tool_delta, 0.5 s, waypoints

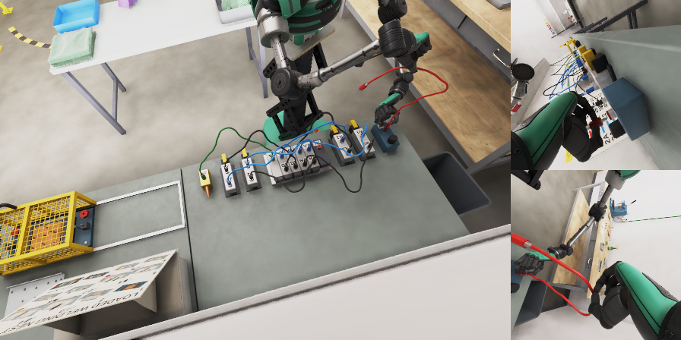R 442 568 618, 65 74 -20, 30 -1 95, 0, tips 17 38 108, 19 53 109, 7 46 62, -10 43 56, -22 42 51. L 492 899 642, 10 22 -97, 99 -5 9, 2, tips 15 -34 106, 18 -57 108, 7 -45 62, -11 -43 56, -22 -41 51. Base. Camera 992, -8 89 45, 100 9 0

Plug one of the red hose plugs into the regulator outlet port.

R500500500t501510494i502491494m500500500r500500500l500500500 L499500500500500500498t500485491i504516490m500500500r500500500l501501501 B500500500
